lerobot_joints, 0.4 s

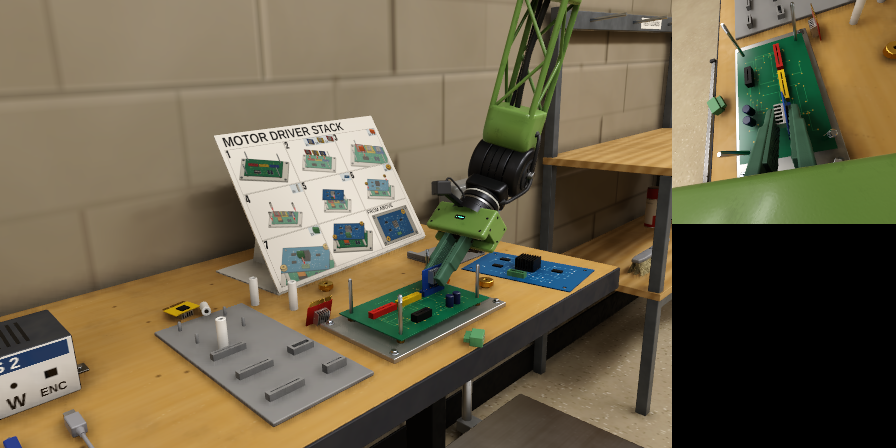R joints 9 52 114 94 48 18, 858 52 839, 33 69 -64, 91 -42 0, 14. Torso joints 662. Base. Camera 649 840 1157, 41 -88 -26, -91 -41 -5
{"j1.pos": 9.1, "j2.pos": 52.0, "j3.pos": 114.0, "j4.pos": 93.9, "j5.pos": 47.5, "j6.pos": 18.2, "grip.pos": 13, "t1.pos": 661.8, "forward.pos": 0.0, "left.pos": 0.0, "turn_left.pos": 0.0}

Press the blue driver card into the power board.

{"j1.pos": 9.1, "j2.pos": 52.1, "j3.pos": 113.9, "j4.pos": 93.8, "j5.pos": 47.5, "j6.pos": 18.2, "grip.pos": 28, "t1.pos": 662.3, "forward.pos": 0.0, "left.pos": -0.1, "turn_left.pos": 0.0}
